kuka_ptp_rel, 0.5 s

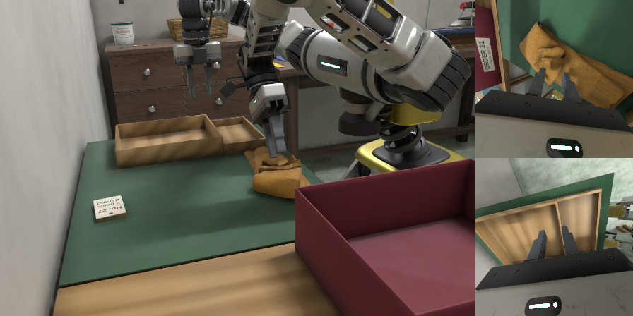R joints 140 64 -120 123 -64 93 -32, 335 -260 117, 0 0 -100, -100 7 0, 30. L joints 129 -5 -112 114 126 -88 97, 260 49 49, 3 54 -84, -5 -84 -54, 32. Torso joints 224. Base. Camera 586 796 350, -29 -89 -36, -94 33 -5

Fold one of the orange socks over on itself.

R: PTP_REL {A1 -0.08, A2 0.08, A3 -0.07, A4 0.07, A5 -0.13, A6 -0.09, A7 -0.02}
L: PTP_REL {A1 -1.18, A2 7.33, A3 8.36, A4 2.17, A5 -2.46, A6 12.65, A7 1.78}
